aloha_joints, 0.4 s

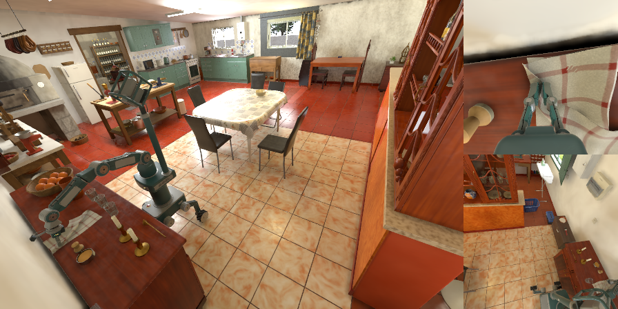R joints -14 62 45 0 57 16, 749 180 19, 28 7 -96, -3 -100 -9, 6. Base. Camera 614 1484 1000, -64 -53 -56, -58 81 -10
[-0.239, 1.075, 0.783, 0.008, 0.988, 0.283, 0.08, 0.000, 0.000, 0.000]

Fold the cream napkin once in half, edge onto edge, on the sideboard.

[-0.237, 1.065, 0.799, 0.011, 0.976, 0.279, 0.34, 0.000, 0.000, 0.000]
